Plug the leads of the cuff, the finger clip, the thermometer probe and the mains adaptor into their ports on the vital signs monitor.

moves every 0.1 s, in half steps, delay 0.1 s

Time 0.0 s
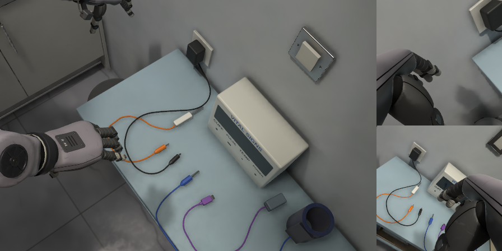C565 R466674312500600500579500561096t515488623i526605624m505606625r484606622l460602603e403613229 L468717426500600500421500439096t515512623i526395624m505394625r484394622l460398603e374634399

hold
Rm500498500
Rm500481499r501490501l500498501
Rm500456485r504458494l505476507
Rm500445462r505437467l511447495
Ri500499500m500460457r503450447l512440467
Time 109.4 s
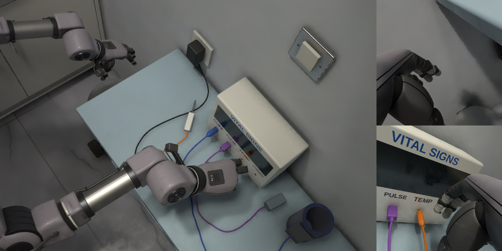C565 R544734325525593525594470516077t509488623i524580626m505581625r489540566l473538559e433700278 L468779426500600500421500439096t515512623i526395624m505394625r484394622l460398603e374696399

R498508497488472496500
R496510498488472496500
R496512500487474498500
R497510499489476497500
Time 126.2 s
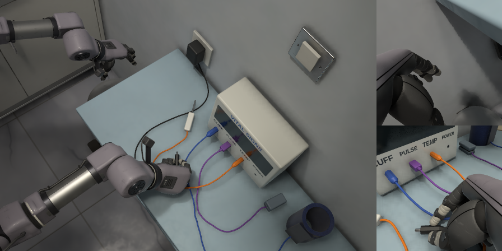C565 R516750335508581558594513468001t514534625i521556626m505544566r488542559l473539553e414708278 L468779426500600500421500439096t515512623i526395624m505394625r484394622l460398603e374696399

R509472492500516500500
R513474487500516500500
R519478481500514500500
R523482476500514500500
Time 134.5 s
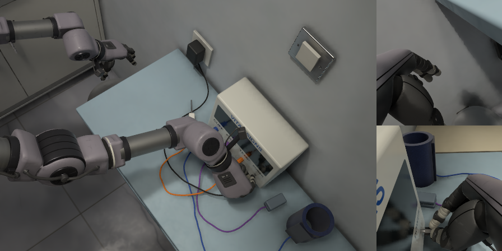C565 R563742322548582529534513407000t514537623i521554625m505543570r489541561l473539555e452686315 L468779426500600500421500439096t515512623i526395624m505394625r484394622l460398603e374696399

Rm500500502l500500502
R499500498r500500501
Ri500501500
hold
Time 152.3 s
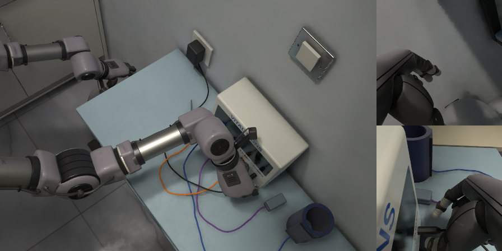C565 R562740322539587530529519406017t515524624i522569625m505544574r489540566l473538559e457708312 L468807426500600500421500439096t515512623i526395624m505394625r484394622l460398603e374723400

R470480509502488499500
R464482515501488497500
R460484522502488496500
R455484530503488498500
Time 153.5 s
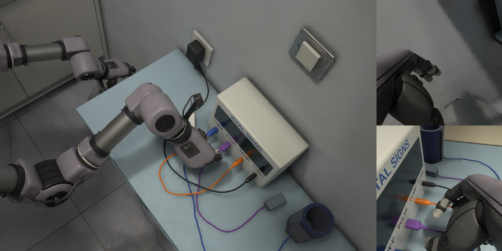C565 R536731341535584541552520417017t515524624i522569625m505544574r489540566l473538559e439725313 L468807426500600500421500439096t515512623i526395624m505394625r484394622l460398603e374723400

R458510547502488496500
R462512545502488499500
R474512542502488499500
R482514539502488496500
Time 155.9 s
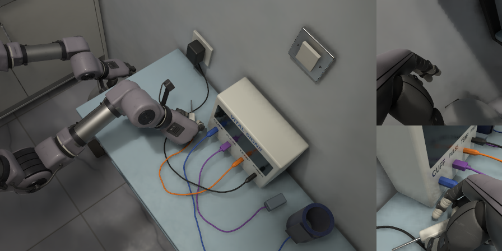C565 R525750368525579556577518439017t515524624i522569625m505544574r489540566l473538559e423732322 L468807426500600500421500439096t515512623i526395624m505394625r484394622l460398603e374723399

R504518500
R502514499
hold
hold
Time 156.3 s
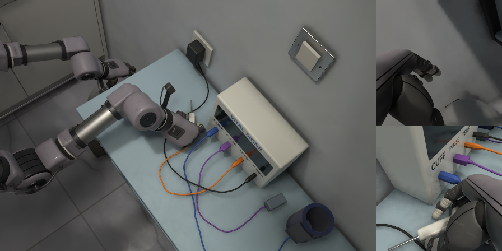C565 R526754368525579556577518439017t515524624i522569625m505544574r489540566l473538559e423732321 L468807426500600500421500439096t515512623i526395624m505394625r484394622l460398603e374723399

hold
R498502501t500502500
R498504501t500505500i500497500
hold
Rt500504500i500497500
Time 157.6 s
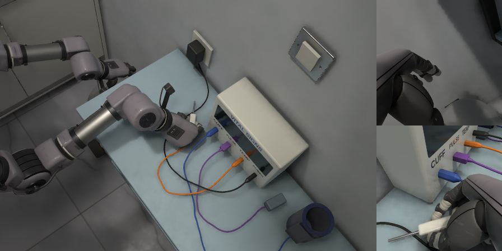C565 R526754368525579556577518439006t515533624i522563625m505544572r489541564l473538557e423732321 L468807426500600500421500439096t515512623i526395624m505394625r484394622l460398603e374723400

R500500500500502500500m500500497r500500497l500500498
R498500501500506500500m500500497l500500498
R498500504500512500500m500500497r500500497l500500498
R496500505500518500500
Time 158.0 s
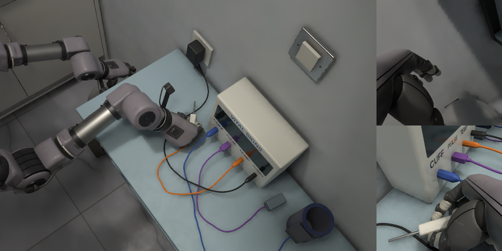C565 R526754368527579555575518437005t514533624i522563625m505544568r489541560l473538555e423732322 L468807426500600500421500439096t515512623i526395624m505394625r484394622l460398603e374723400

R496500505500522500500m500500497r500501497l500501498
R498500504500522500500
R499500503500524500500m500500497r500501498l500501498
R499498503499528498500
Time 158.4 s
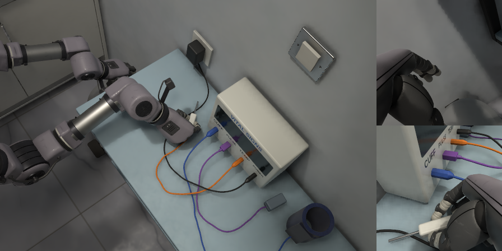C565 R525754368535579550564518425005t514533624i522563625m505544565r488541557l473539553e421731326 L468807426500600500421500439096t515512623i526395624m505394625r484394622l460398603e374723400

R498498504499530498500
R499498506500530500500m500501499r500501499l500501499
R498500504500528500500
R498500504500528500500
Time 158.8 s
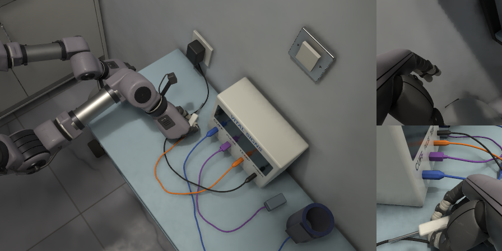C565 R525754369546579540545518413005t514533624i522563625m505544563r488542556l472539551e422729332 L468807426500600500421500439096t515512623i526395624m505394625r484394622l460398603e374723399

R498500504500530500500
R499498506500530500500
R499500506500526500500
R499500503500524500500
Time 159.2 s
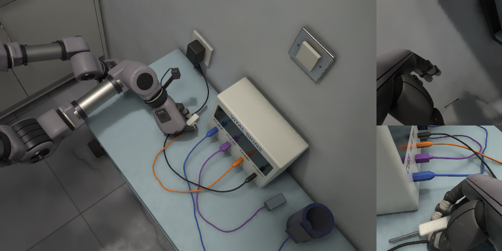C565 R525754369554579529525518405006t514533624i522563625m505545562r488543555l472540551e424725338 L468807426500600500421500439096t515512623i526395624m505394625r484394622l460398603e374723399

R498502501499522503500
R498502501501518502500
R501502502500514500500
R500502500
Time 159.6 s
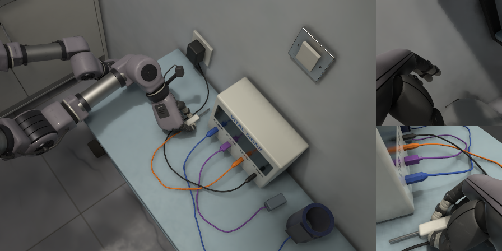C565 R525754369558579521510518402006t514533624i522563625m505545562r488543555l472540551e426722342 L468807426500600500421500439096t515512623i526395624m505394625r484394622l460398603e374723399

R500500500500502500500
hold
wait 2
Rt502504499i500495499m500500503r500499502l500500502
R500502500t501496500i500502500m500499506r500499505l500499504
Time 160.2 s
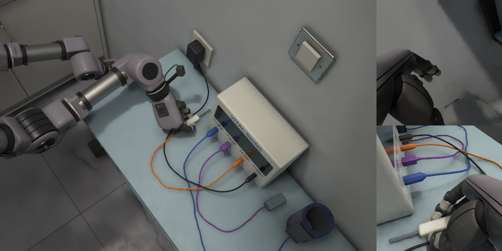C565 R525754369558579519508518402006t514533624i522563625m505545562r488543555l472540551e427721343 L468807426500600500421500439096t515512623i526395624m505394625r484394622l460398603e374723400

Rt501490501i501507501m500499510r501496507l500499506
Rt500490501i501507501m500499508r500497507
Ri501507501m500500506r500499506l500499504
Rt500497500i501507501l500499503
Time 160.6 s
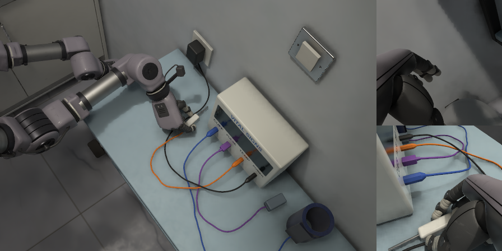C565 R525754369558579519508518402015t515525625i522566625m505543572r489539563l473539557e427721343 L468807426500600500421500439096t515512623i526395624m505394625r484394622l460398603e374723400

Rm500500501
hold
Ri500505501
hold
R499502498
hold
R499500498
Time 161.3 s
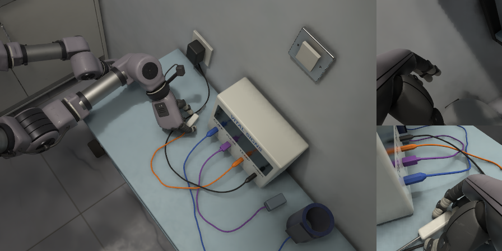C565 R525754369558579519508518402020t515523625i523571626m505543574r489540566l473538560e427721343 L468807426500600500421500439096t515512623i526395624m505394625r484394622l460398603e374723400

R497500499
hold
Ri500501500
hold
Ri500500499
Ri500499499
hold
Ri500498500
hold
hold
Ri500499500
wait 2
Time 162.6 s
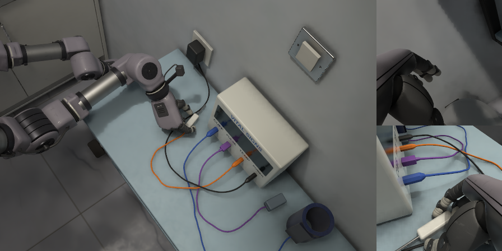C565 R525754369558579519508518402020t515522625i523570625m505543574r489540566l473538560e427721343 L468807426500600500421500439096t515512623i526395624m505394625r484394622l460398603e374723399

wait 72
R500494500t500498500i500502500
R500488500t500494500i501506500
R500482500t500491500i501509500
R499480498t500489500i501510500
R500478500t500489500i501511500
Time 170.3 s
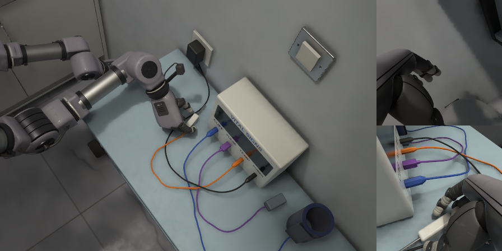C565 R525752369558579519508518402028t515517625i523576625m505543574r489540566l473538560e427721343 L468807426500600500421500439096t515512623i526395624m505394625r484394622l460398603e374723400

R500476500t500489500i501511500
R499470498500498500500t500489500i501511500
R498466497500496500500t500489500i501510500
R494468494500494500500t500489499i501510500
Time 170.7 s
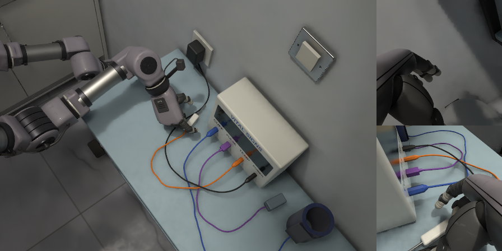C565 R525746369558579520509518402049t515503625i524590625m505543574r489540566l473538560e427720343 L468807426500600500421500439096t515512623i526395624m505394625r484394622l460398603e374723400

R489466493500494500500t500489499i501509500
R485464491500494500500t500491498i501508499
R483464487500494500500t500495499
R483462487500494500500
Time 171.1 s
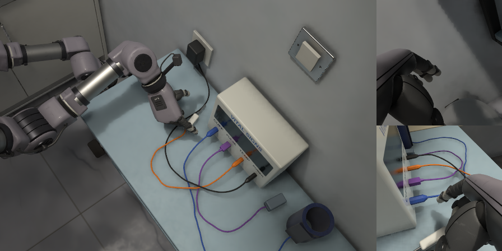C565 R522738368557579523513519403069t515490623i526603625m505543574r489540566l473538560e425721343 L468807426500600500421500439096t515512623i526395624m505394625r484394622l460398603e374723400

R482462485498494501500
R478462483498494501500
R473464479500494500500
R471466476500494500500
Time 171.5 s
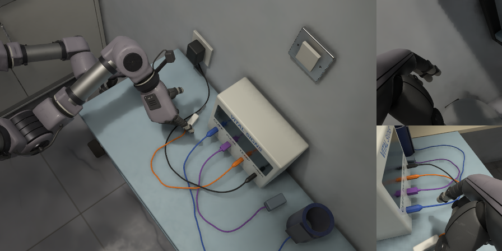C565 R519731365556579525517518403071t515488623i526603625m505543574r489540566l473538560e423723342 L468807426500600500421500439096t515512623i526395624m505394625r484394622l460398603e374723400

R469464472500496500500
R467464469500496500500
R465462465500494500500
R458462462500494500500
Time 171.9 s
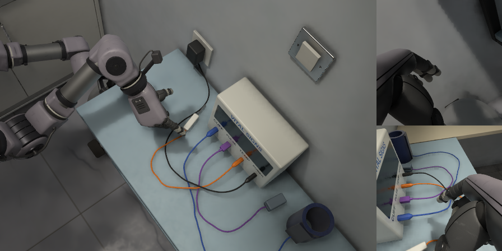C565 R511722358555579528522518404071t515488623i526603625m505543574r489540566l473538560e419726341 L468807426500600500421500439096t515512623i526395624m505394625r484394622l460398603e374723400

R456462463498494501500
R461466468498494501500
R471472471500496500500
R476478477500498500500
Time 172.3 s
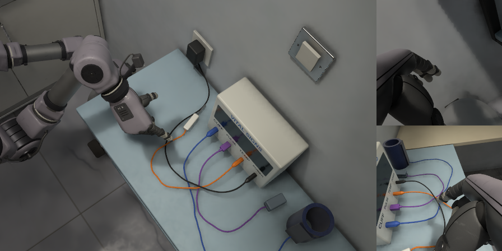C565 R502713350553579530527518405070t515488623i526603625m505543574r489540566l473538560e415728340 L468807426500600500421500439096t515512623i526395624m505394625r484394622l460398603e374723400

R483484484
R491492494
hold
hold
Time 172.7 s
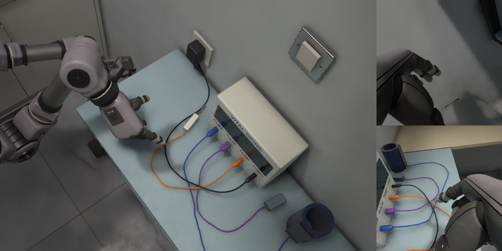C565 R498710347553579531528518406070t515488623i526603625m505543574r489540566l473538560e415728339 L468807426500600500421500439096t515512623i526395624m505394625r484394622l460398603e374723400

R500500500
hold
hold
hold
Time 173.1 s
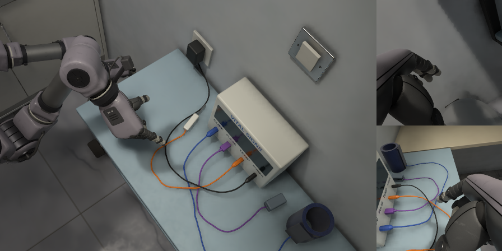C565 R498710347553579531528518406070t515488623i526603625m505543574r489540566l473538560e415728339 L468807426500600500421500439096t515512623i526395624m505394625r484394622l460398603e374723400

hold
hold
hold
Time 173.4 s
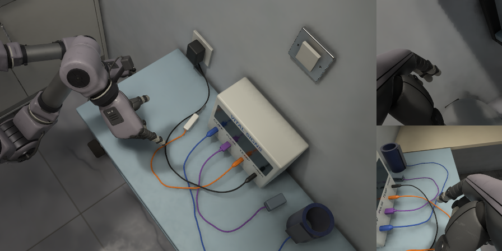C565 R498710347553579531528518406070t515488623i526603625m505543574r489540566l473538560e415728339 L468807426500600500421500439096t515512623i526395624m505394625r484394622l460398603e374723399

hold
hold
hold
hold
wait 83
done
